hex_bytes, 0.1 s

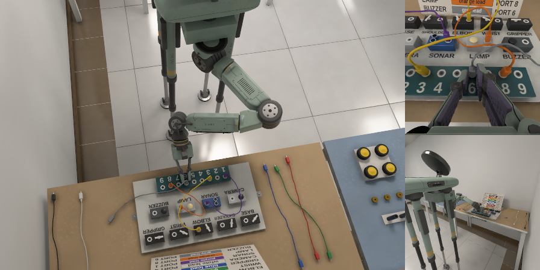R 11 1469 446, 14 67 -73, -98 -1 -20, 15. Base. Camera 1533, 5 92 40, 100 -6 0

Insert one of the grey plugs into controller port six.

800800800800800800C47800800800
